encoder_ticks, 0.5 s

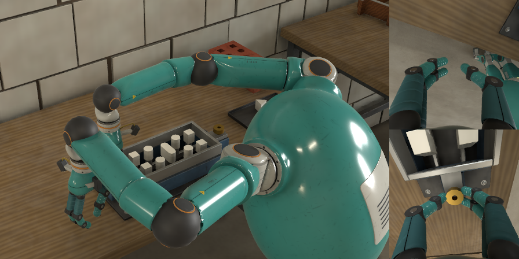R joints 127 0 -76 45 -81 91 102, 468 213 941, 0 0 -100, -86 51 0, 24, tips 0 -21 145, 12 21 147, -12 19 146. L joints 115 121 -79 116 -69 98 -77, 347 459 1029, -1 0 -100, -15 -99 0, 24, tips 0 21 146, 12 -20 146, -12 -20 147. Torso joints 414. Base. Camera -391 1312 2059, 39 -72 -58, -87 -49 2
3488,2046,1183,2559,1124,3089,3213,24,0,-21,145,12,21,147,-12,19,146,3361,3421,1148,3365,1263,3164,1176,24,0,21,146,12,-20,146,-12,-20,147,414,0,0,2048

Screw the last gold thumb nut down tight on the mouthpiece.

3499,2054,1159,2573,1149,3076,3881,10,0,-11,142,12,14,144,-12,14,144,3361,3421,1148,3365,1263,3164,1176,24,0,21,145,12,-21,146,-12,-21,146,414,0,0,2048
